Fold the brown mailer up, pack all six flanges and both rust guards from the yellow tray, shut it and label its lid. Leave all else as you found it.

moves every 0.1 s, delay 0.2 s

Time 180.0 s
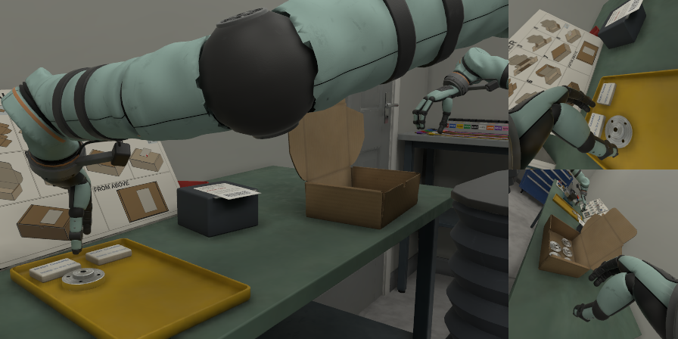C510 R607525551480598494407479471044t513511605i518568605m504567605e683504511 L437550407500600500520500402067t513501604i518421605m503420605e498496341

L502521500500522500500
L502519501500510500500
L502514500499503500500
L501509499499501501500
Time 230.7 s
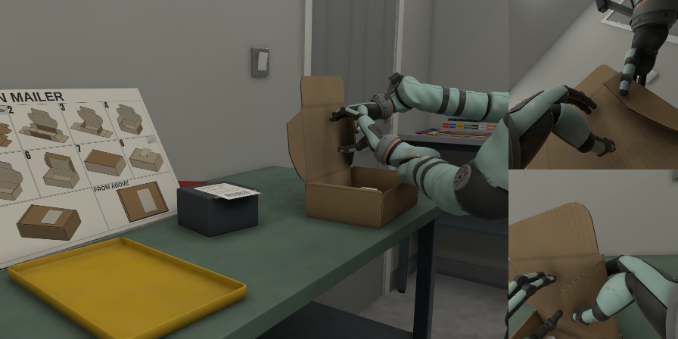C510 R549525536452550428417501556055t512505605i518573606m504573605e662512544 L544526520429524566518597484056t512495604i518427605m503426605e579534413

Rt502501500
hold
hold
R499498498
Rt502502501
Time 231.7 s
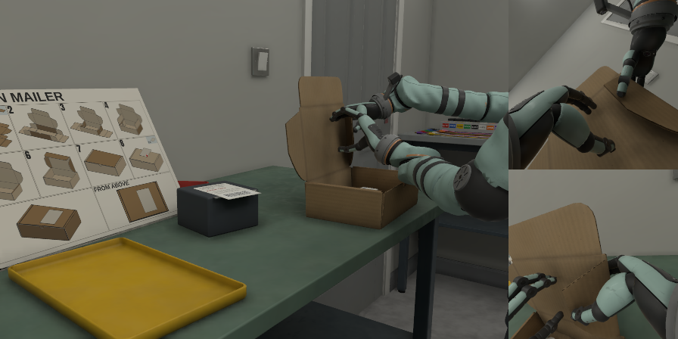C510 R548525535452550428417501556054t513506605i518573606m504573605e662512544 L544526520429524566518597484056t512495604i518427605m503426605e579534413

R497499499t500499500i500496500m500495500
R495500499m500495500
R494500498i500496500m500495500
R494500498i500496500m500495500
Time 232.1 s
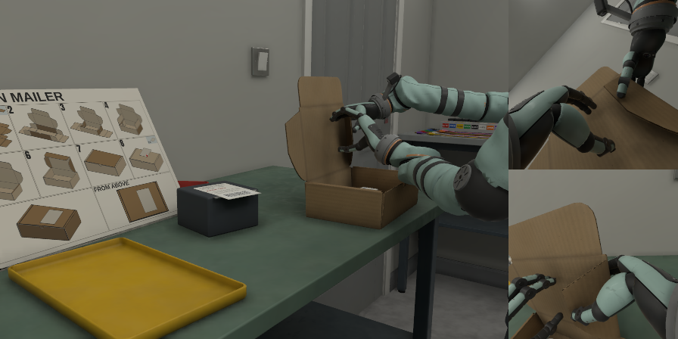C510 R547525536452550428417501556052t513505605i518570606m504569605e661512544 L544526520429524566518597484056t512495604i518427605m503426605e579534413

R495500499i500495500m500495500
R496500499i500495500m500495500
Rt499500500i500494500m500495500
Ri500494500m500495500
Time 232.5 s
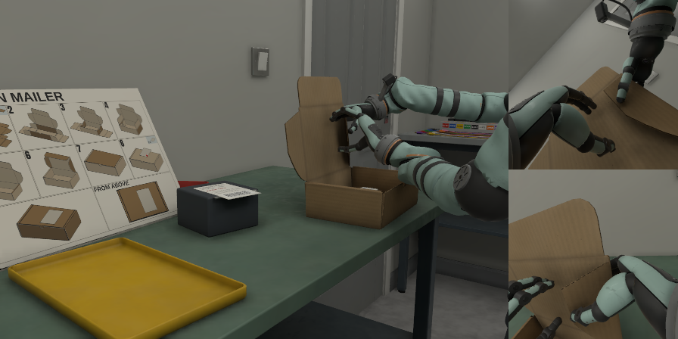C510 R545525536452550428417501556047t513504605i518564606m504563606e658512543 L544526520429524566518597484056t512495604i518427605m503426605e579534413

Ri500494500m500494500
Ri500494500m500494500
Ri500494500m500494500
Ri500493500m500494500
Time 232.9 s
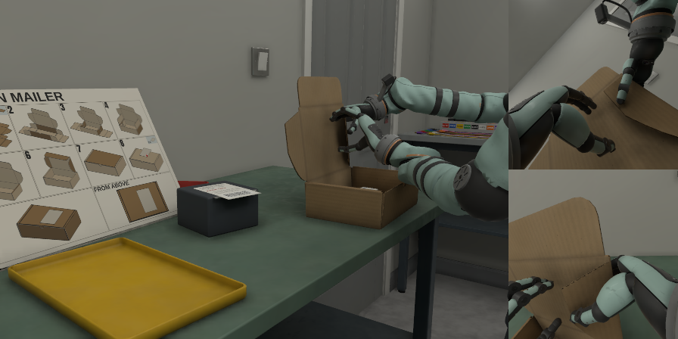C510 R545525536452550428417501556042t513503605i518558606m504557606e658512543 L544526520429524566518597484056t512495604i518427605m503426605e579534413

Rt500501500i500493500m500494500
Ri500493500m500494500
Ri500493500m500494500
Ri500493499m500494499
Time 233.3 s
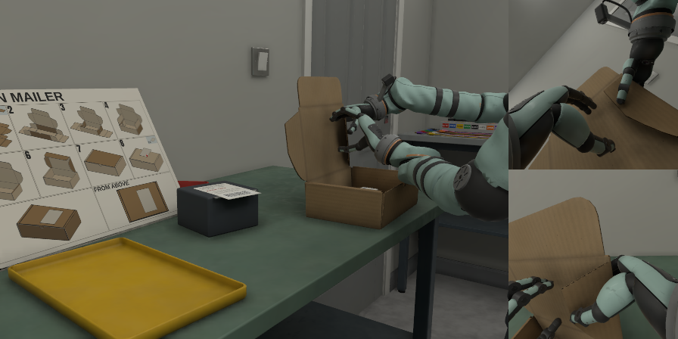C510 R545525536452550428417501556035t513503604i518550606m504550606e658512543 L544526520429524566518597484056t512495604i518427605m503426605e579534413

Rt500502500i500495499
Rt500509500i500495498m500499499
Rt500510500m500500499
Rt500510500i499496499m500498500
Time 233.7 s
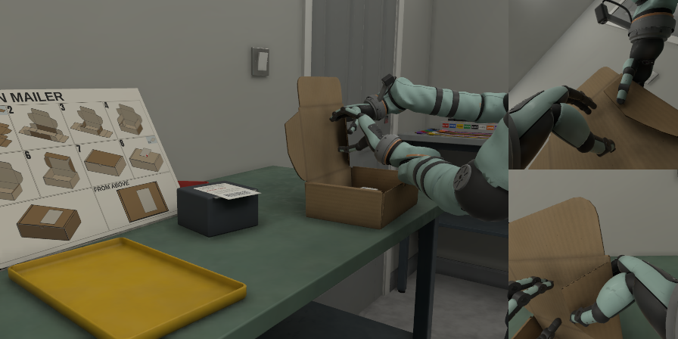C510 R545525536452550428417501556027t513503604i518543605m504544605e658512543 L544526520429524566518597484056t512495604i518427605m503426605e579534413

Rt500510499i499494498m500496499
Rt500510499i499492497m500495499
Rt500511499i499491496m500494499
Rt500511499i499491496m500495499
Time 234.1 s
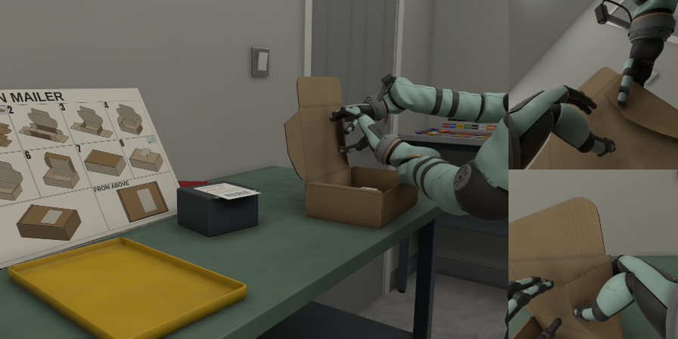C510 R545525535452550428417501556017t513511604i517540604m504541604e658512543 L544526520429524566518597484056t512495604i518427605m503426605e579534413

Rt500510499m500495500
Rt500510498i500493497m500496499
Rt500512498i500492496
Rt500514497m501497498
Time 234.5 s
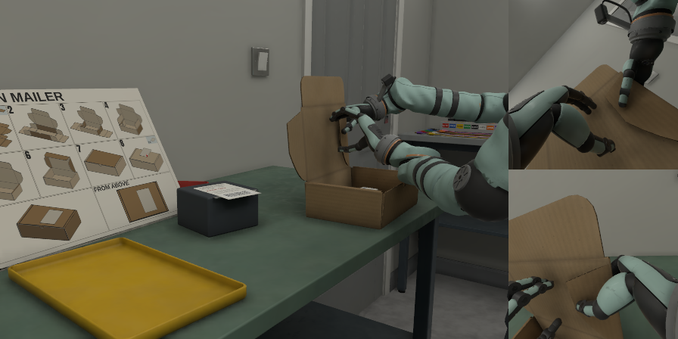C510 R545525535452550428417501556006t513517604i516536603m504536604e658512543 L544526520429524566518597484056t512495604i518427605m503426605e579534413

Rt500516497i499491495m501496498
Rt501518496
Rt501519495i498490495m499496497
Rt501519495m499495497
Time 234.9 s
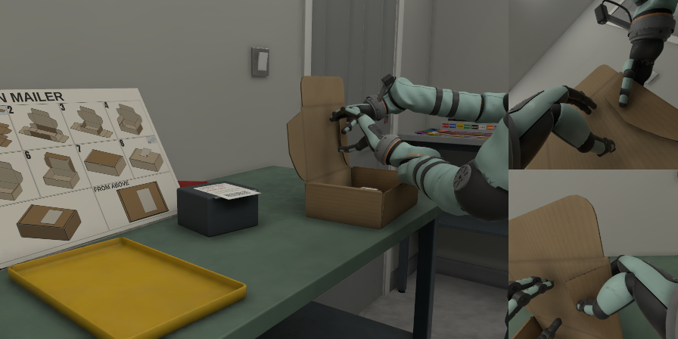C510 R545526535452550428417501556005t513518604i517535603m505535604e658512543 L544526520429524566518597484056t512495604i518427605m503426605e579534413

Rt501520495i498488494m499494496
Rt501516496i498490495
Rt500507499i499497499m500498499
Rt500500499i500501500m501501500
Rt500499500i500502501m501502500
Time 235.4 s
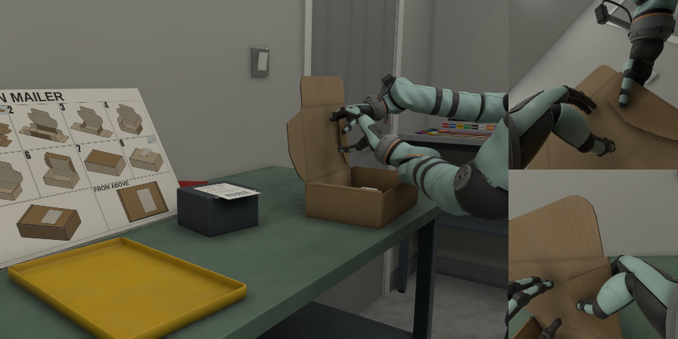C510 R545526535452550428417501556004t513518604i517535603m504535604e658512543 L544526520429524566518597484056t512495604i518427605m503426605e579534413

Rt500499500i501503501m501502500
Rt500499500m501503500
Rt500498500i501509502m502509501
Rt500494500i501526502m502517501
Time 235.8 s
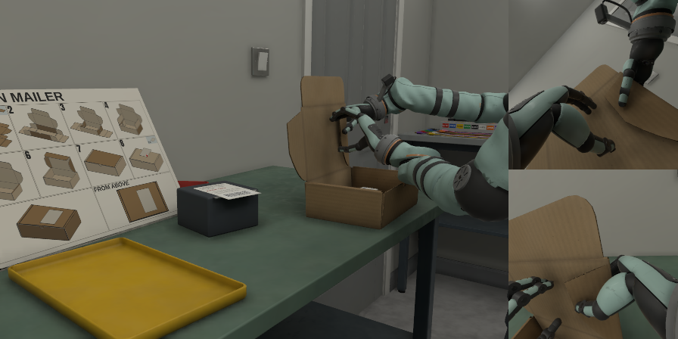C510 R545525536452550428417501556009t513515604i517537604m506537604e658512543 L544526520429524566518597484056t512495604i518427605m503426605e579534413

Rt500488500i500535499m500524502
Rt500484499i500527498m498524501
Rt500486499i500515499m498514500
Rt500491499i499504501m499508500
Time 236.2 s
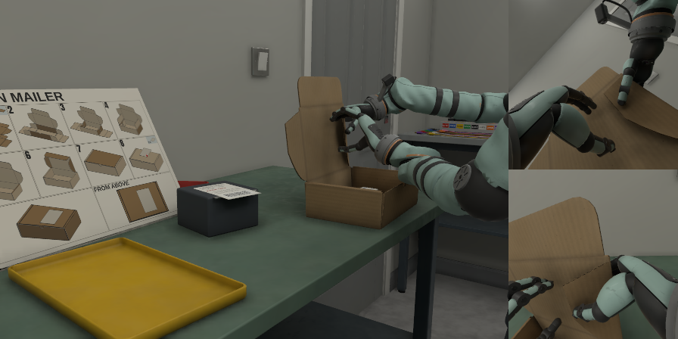C510 R545525536452550428417501556040t513506605i518561605m507557606e658512543 L544526520429524566518597484056t512495604i518427605m503426605e579534413

Rt501496499m498503500
Rm498502500
Rt500502500i500499500
Rt500504501
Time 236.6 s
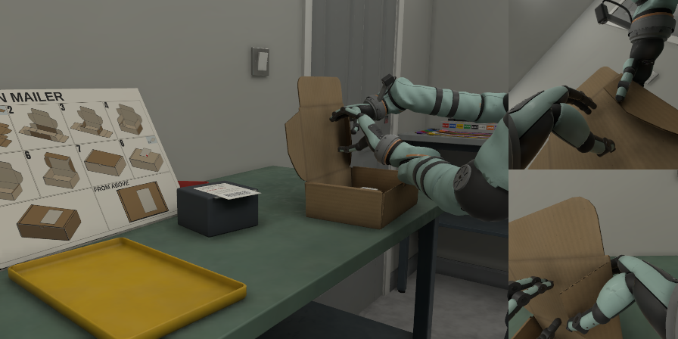C510 R545525536452550428417501556062t513494603i517570605m505568606e658512543 L544526520429524566518597484056t512495604i518427605m503426605e579534413

Rt500505501
Rt500505501
Rt500505501
hold
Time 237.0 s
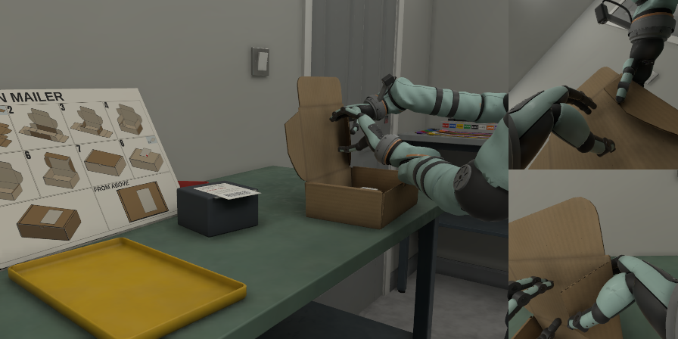C510 R545525535452550428417501556058t513498604i518569605m504569605e658512543 L544526520429524566518597484056t512495604i518427605m503426605e579534413

Rt500505501
hold
Rt500504500
hold
